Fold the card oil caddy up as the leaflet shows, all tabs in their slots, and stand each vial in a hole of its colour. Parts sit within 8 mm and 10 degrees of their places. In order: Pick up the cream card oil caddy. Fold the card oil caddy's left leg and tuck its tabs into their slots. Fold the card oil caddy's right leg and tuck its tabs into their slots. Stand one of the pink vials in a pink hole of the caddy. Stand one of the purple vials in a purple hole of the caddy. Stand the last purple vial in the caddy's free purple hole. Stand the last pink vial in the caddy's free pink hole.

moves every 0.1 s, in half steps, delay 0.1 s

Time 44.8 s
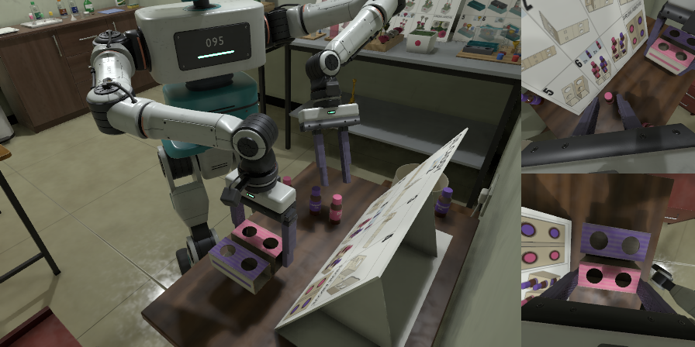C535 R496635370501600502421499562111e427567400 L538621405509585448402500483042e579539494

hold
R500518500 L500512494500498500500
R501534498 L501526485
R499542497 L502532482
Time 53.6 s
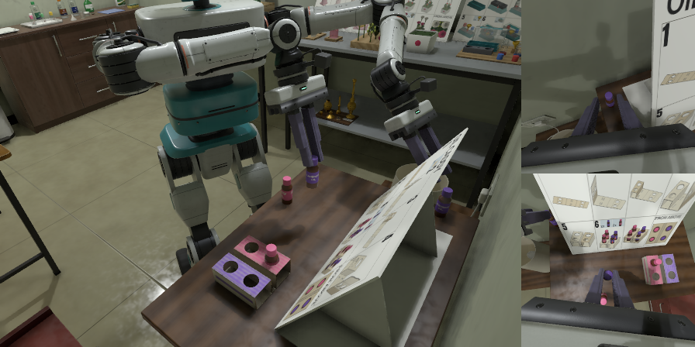C535 R524604402523593470420500440020e437550405 L600622409543574449424500435042e587548513

R436494397499526502500
R436496397499526502500
R436496397500526500500
R434498397498526499500
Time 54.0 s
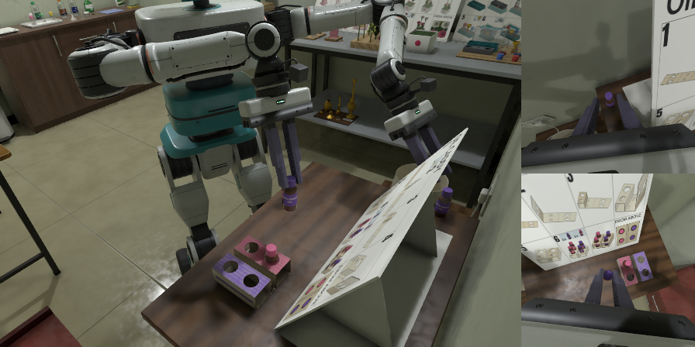C535 R507603377515593467409500459020e423549399 L600622409543574449424500435042e587548513

R434498397497526501500
R437498400497526501500
R445516413498522499500
R458538431498518499500
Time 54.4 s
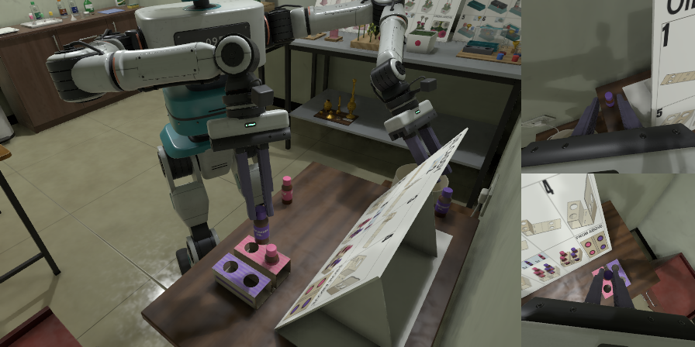C535 R495603357509593464403500476020e417549398 L600622409543574449424500435042e587548513

R476554460
R493558489
R500536500
R499512502
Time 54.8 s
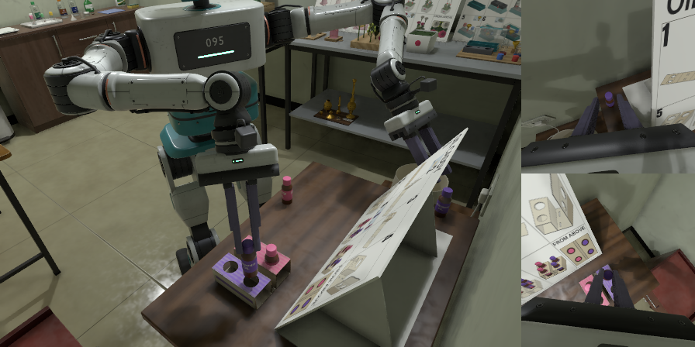C535 R490615350507593463402500482020e414555397 L600622409543574449424500435042e587548513

hold
hold
R502516501500502500500 L505510491
R502532501 L512522483
